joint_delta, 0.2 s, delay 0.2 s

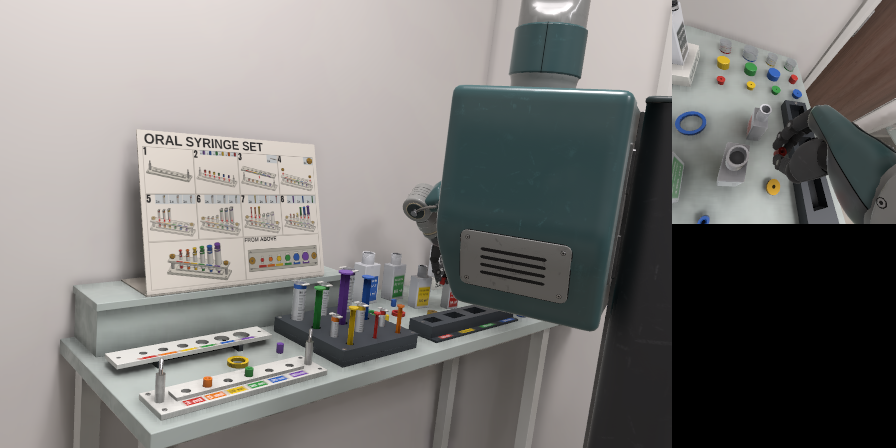R joints 95 82 -118 71 -117 84 -45, 374 -697 95, 13 -12 -98, -71 -70 -1, 5, tips 15 37 124, 24 55 125, 6 58 124, -10 41 61, -21 40 55. Torso joints 755. Base. Camera -87 645 411, 50 -85 -15, -85 -52 10

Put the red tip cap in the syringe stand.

R539570551740424611511495t501509497i499494498m500495498r500500496l500501497 B500500500
